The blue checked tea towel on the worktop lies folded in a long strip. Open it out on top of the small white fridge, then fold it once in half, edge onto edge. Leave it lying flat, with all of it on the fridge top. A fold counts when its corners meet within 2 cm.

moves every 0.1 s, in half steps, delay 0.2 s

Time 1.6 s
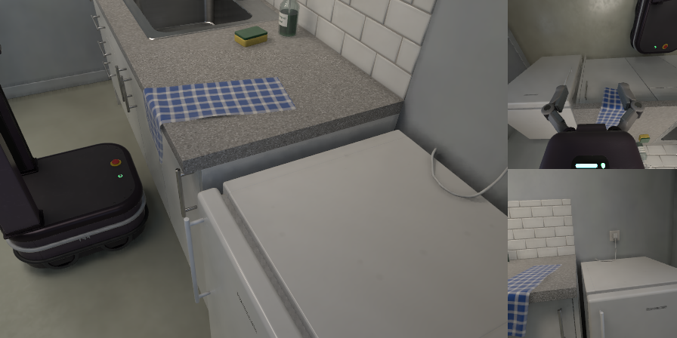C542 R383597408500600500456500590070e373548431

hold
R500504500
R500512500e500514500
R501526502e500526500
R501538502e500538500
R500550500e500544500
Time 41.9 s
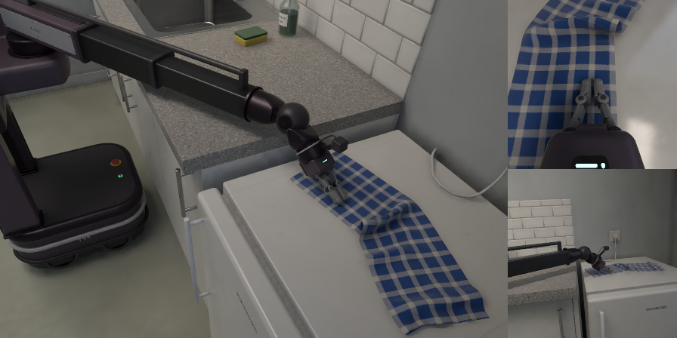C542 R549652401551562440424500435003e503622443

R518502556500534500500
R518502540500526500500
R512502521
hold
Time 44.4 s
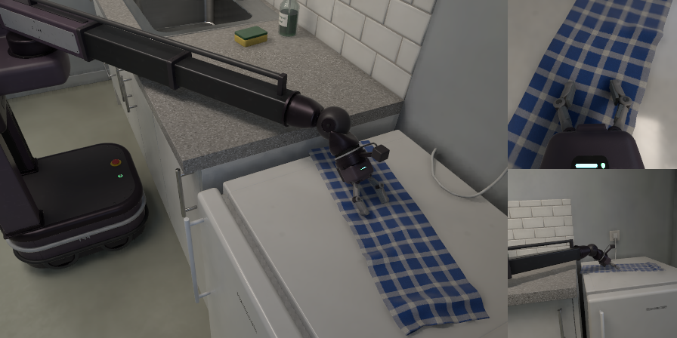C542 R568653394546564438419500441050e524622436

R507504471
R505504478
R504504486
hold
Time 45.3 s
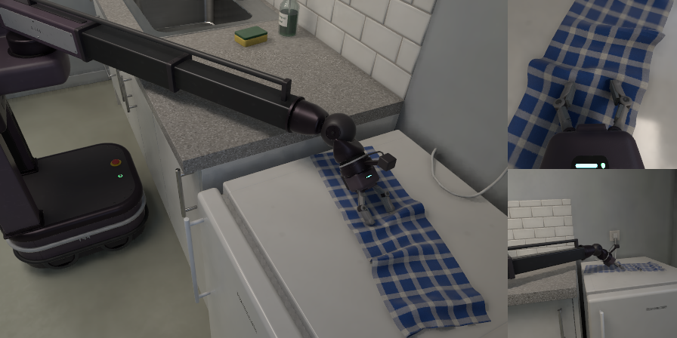C542 R569653388546564438420500441051e525622430

R496504524500500500500
R494504531
R494504531
R496502524498502501500
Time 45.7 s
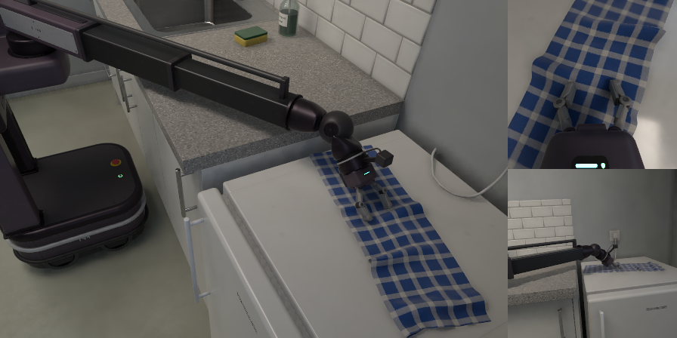C542 R568653391546564438420500441050e525622433

R498492517492510496500
R499482511488518492516
R498486504491524495500
R497498497497526500500
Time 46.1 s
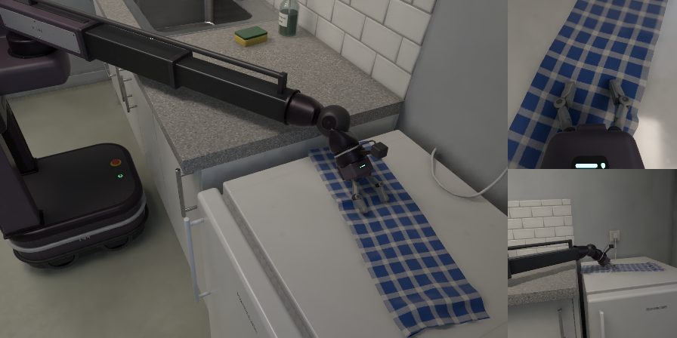C542 R567652395544561434417500444050e524622438

R500504497501518502500
R500502500
R500510497509502505500
R502522496516500507500
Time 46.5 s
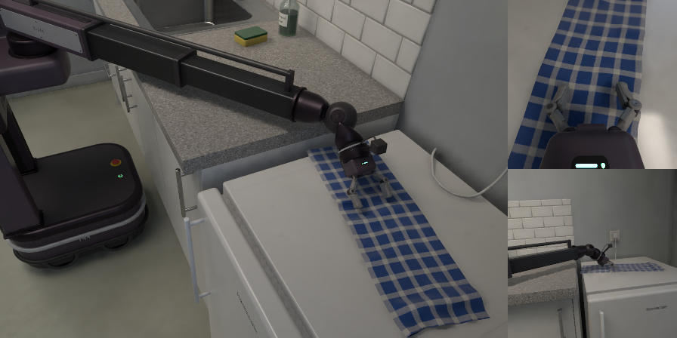C542 R567652395535559427410500457066e528623442

R503518497512500505500
R500508500
hold
hold
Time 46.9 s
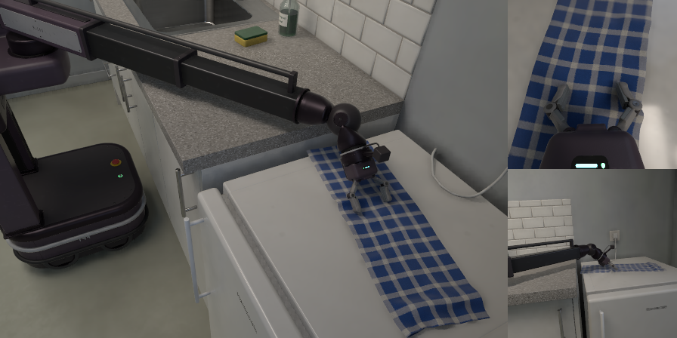C542 R567654395532566432410500457066e530622439

R502504499501500502500
R500502500501500502490
R498500504498500501490
R498496510496500498490
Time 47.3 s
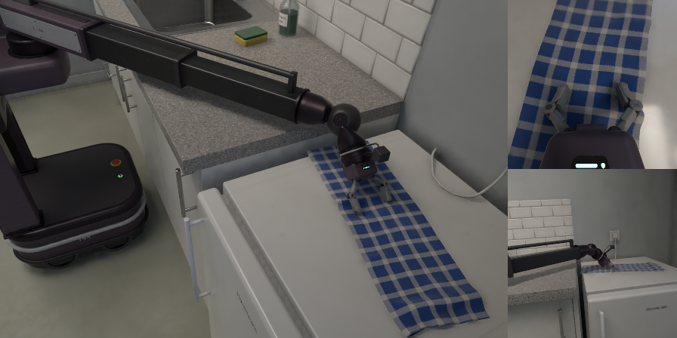C542 R567654395532565432410500457067e530623439

R498496510496500498490
R498498507496500498490
R499498506497498500490
R500498503497498500490
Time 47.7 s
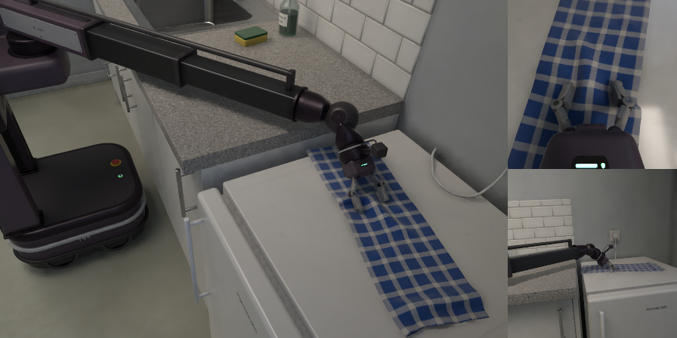C542 R567653396533564430410500457053e529622441

R500500500500500500490
R500500500500500500490
R502502499500500500490
R502502499500500500490
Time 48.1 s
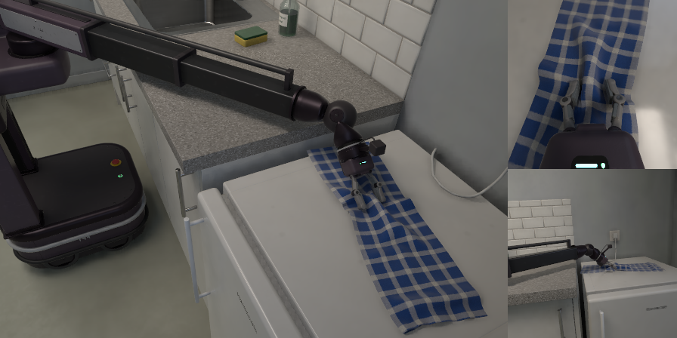C542 R566653397534562429410500457036e528623442

R502502499501500502490
R502504499501500502490
R503504500500500500490
hold
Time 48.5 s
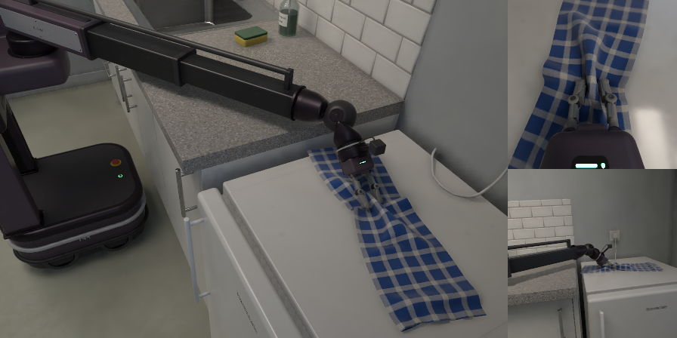C542 R566652397534562429410500457019e528622442

hold
hold
R504504492
R506504482
R507504471503498500500
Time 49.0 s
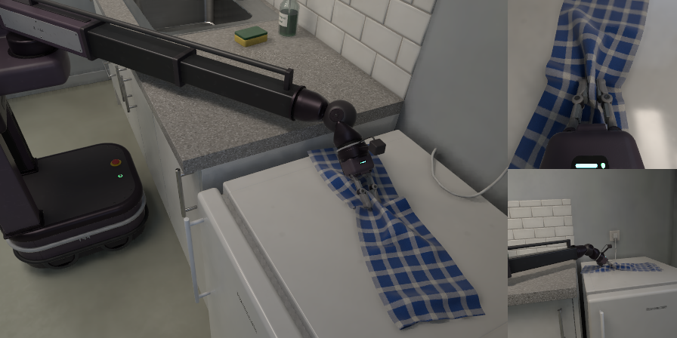C542 R566652397534562429410500456011e528623443

R509504464503496500500
R509504467501496502500
R508504472
hold
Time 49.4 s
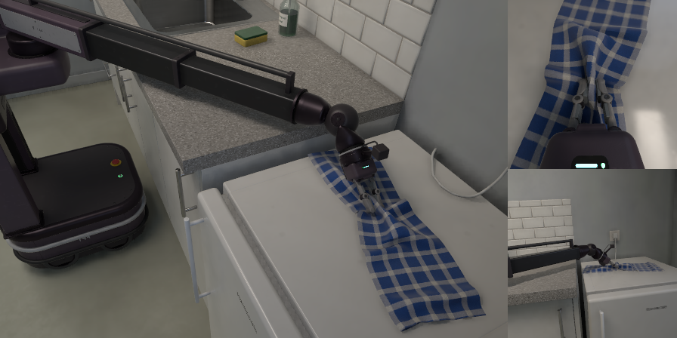C542 R567652392535562430411500455011e528623438

R502504490
hold
hold
R498504501
R498504510
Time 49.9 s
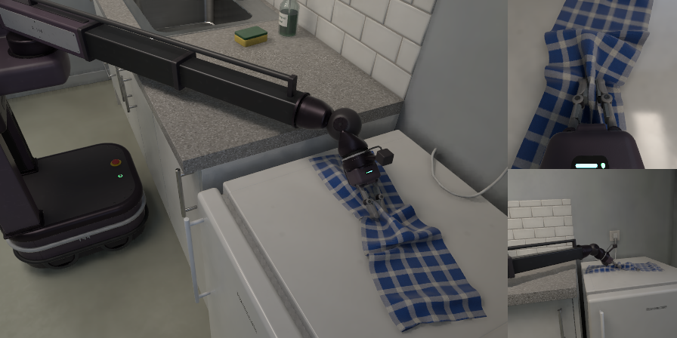C542 R568652389536562430411500454011e529623435

R495502522501504502500
R493502529
R495502528502504499500
R494502521502502499519
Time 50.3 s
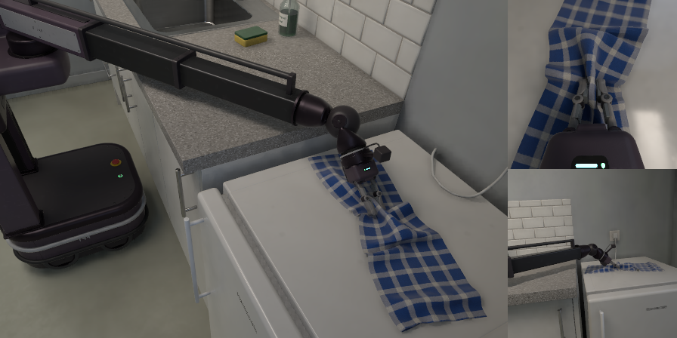C542 R567652393535562430410500456011e529622437

R497504513
R501504504501500502538
R503506497
R502508493504500502536
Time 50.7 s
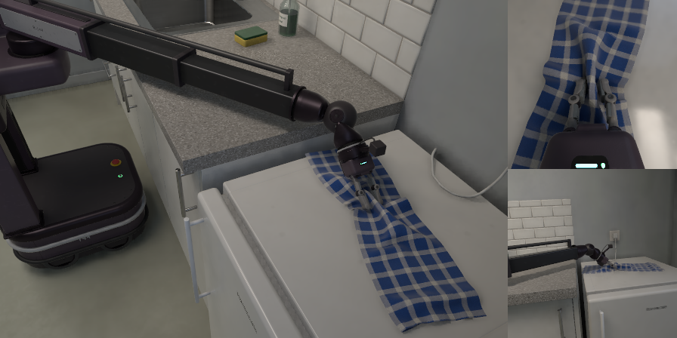C542 R566652396534562430410500456025e528622442

R504508492505500503500
R504508492505500503500
R503504495504500502500
hold
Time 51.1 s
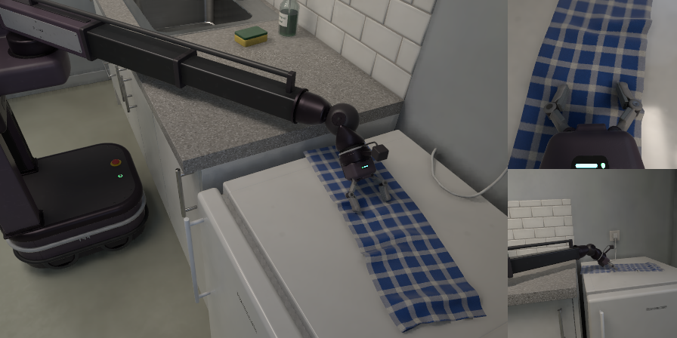C542 R567654395533565431410500457067e529623440

hold
hold
R499494498495500497500
R498484494488498495500
R495472481481494490500
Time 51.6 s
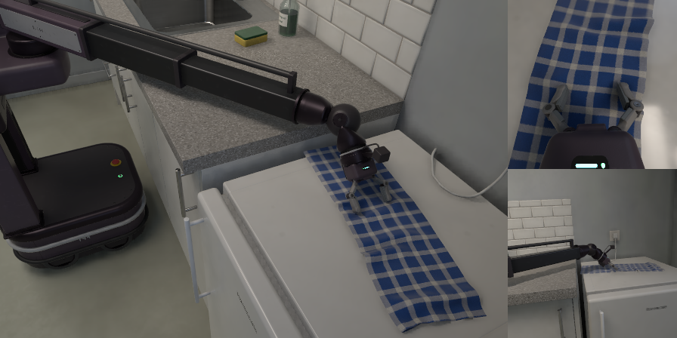C542 R567654394533566432410500457068e529622439

R489464465478490489484
R486472446482486491500
R488484435491486495500
R491492442495488497500
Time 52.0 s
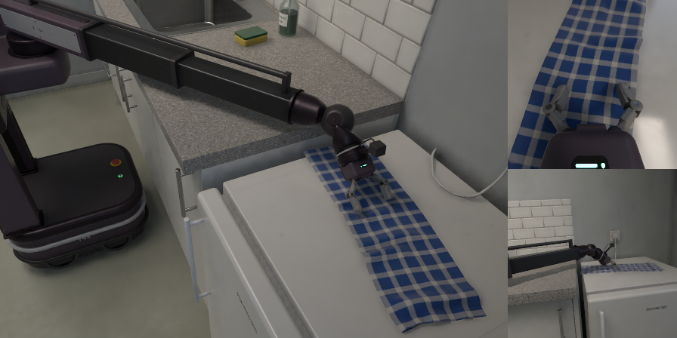C542 R566649390539555426412500453067e525622438

R492496460499490498500
R495498481
hold
R500500500
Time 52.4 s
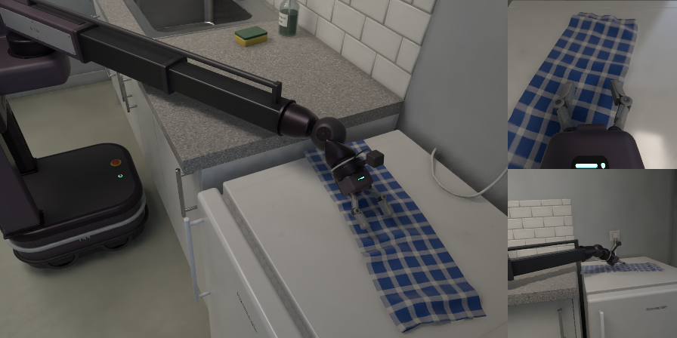C542 R564647379547551428416500445052e520622427

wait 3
R500502500
R500510500e500512500
R500516500e500518500
R500514500e500516500
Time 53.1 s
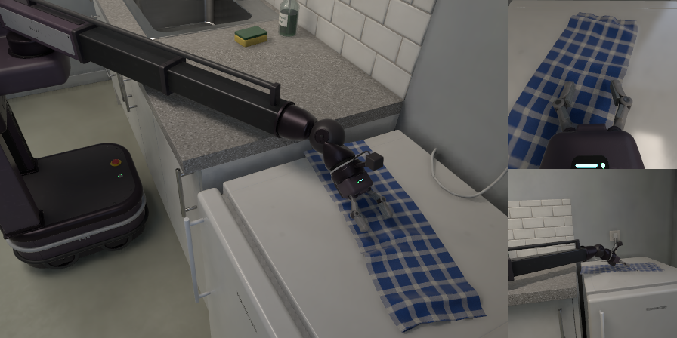C542 R564647378548551428417500445052e519622426

hold
hold
R505516496508500506500
R509528492516500513500
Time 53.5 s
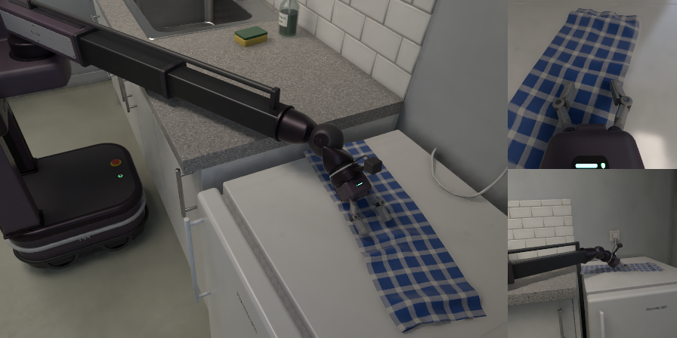C542 R564650378548551428417500445052e519625426

R509522492513500510500
R503508497
hold
hold
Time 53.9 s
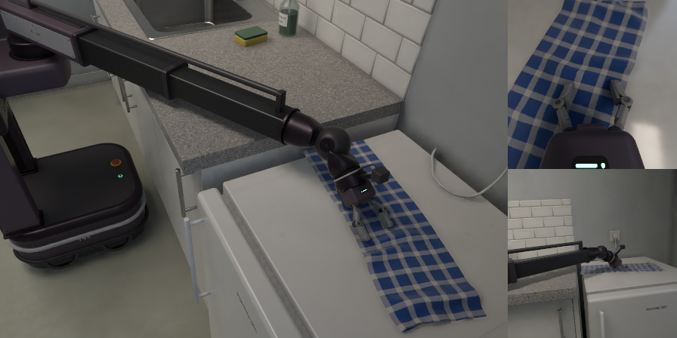C542 R565653377545559433417500445052e522625423

hold
R498502501500500500490
R498500504497500500490
R498500504497500500490
R498500504497500500490
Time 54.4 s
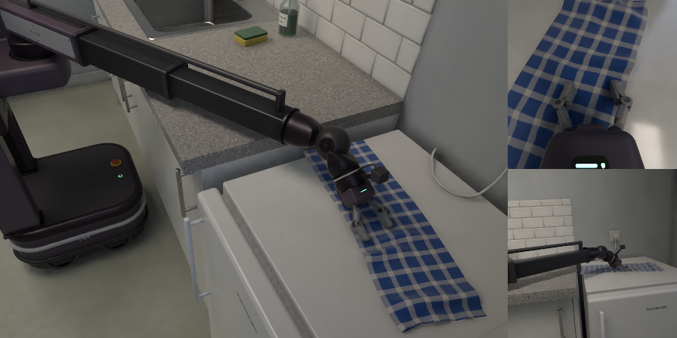C542 R565653377545558432417500445051e522625423

R498502501500500500490
R500502500500500500490
hold
R500504497501500502495
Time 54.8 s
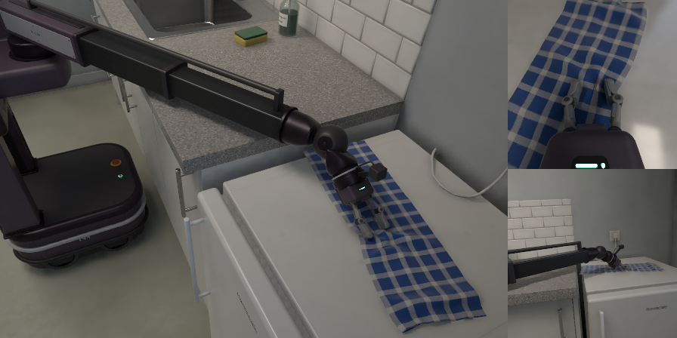C542 R564653378546557432417500445032e521625424

R501504492501498502500
R502504483501494502500
R503504472501488502500
R503504463501484502500
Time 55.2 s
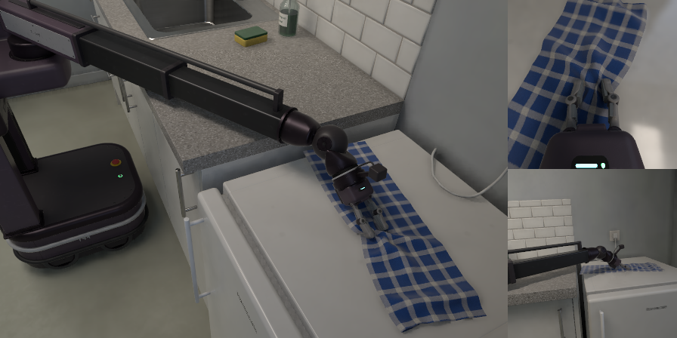C542 R564653377547557432418500443026e521625424

R505504459501484502500
R506504461501484502500
R504504468501486502500
R502504475500490503500
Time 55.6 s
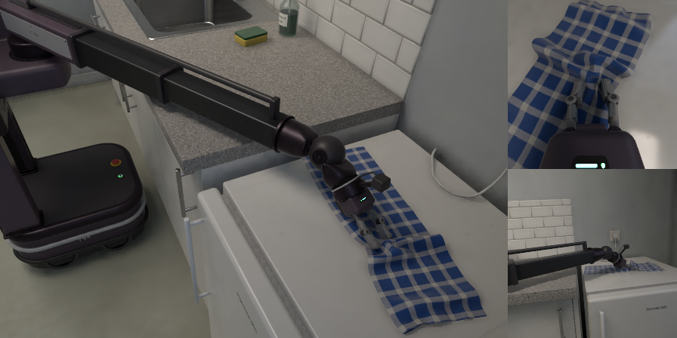C542 R565653371554557438424500435026e519625416

R503504485500494503500
hold
hold
hold
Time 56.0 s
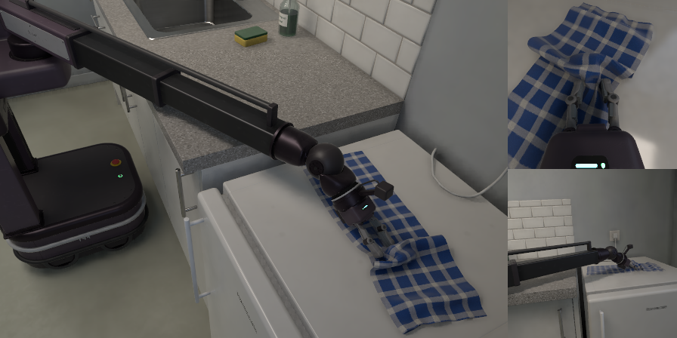C542 R565652367558557441429500430026e517625410

hold
R501504504501504502500
R500504516501510502500
R500504528501516502500
R501504538501518502500
R499504543501520502500
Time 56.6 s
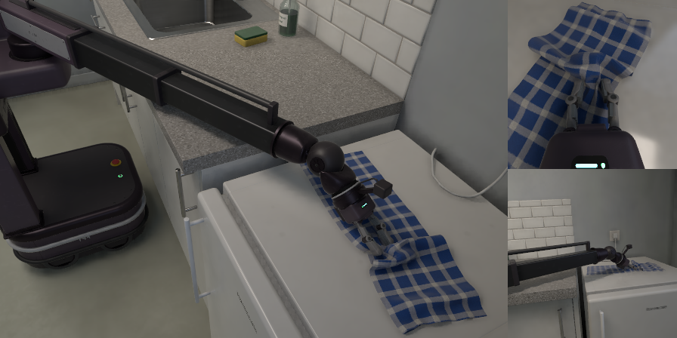C542 R565653369555557439426500433026e517625411

R498504541501520502500
R501502536501518502500
R500502526500512500516
R502504512501506502500
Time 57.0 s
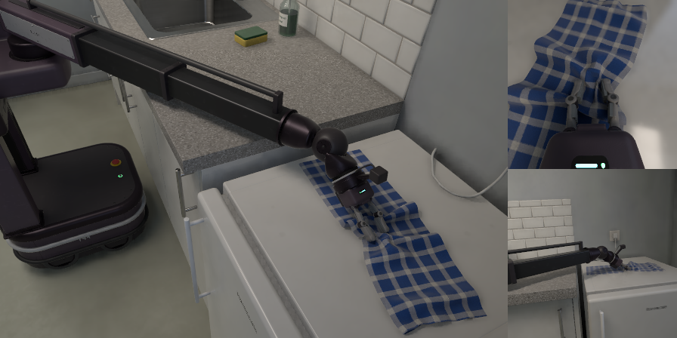C542 R564653377546557432417500444026e521625422

R501506504501502502530
R504506499503502503500
R503506497504500502500
hold
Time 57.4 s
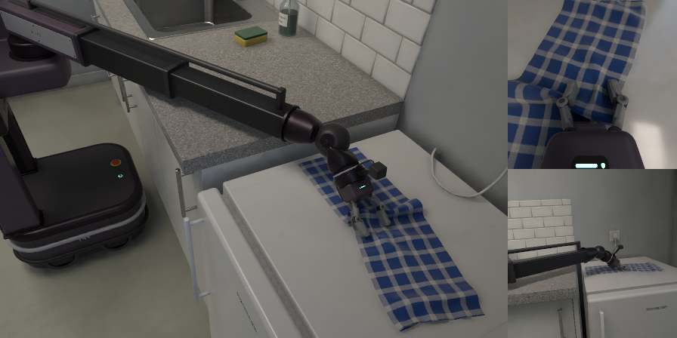C542 R564653379543558430415500448051e522625426

R502502499501500502500
hold
hold
R501494502496500498500
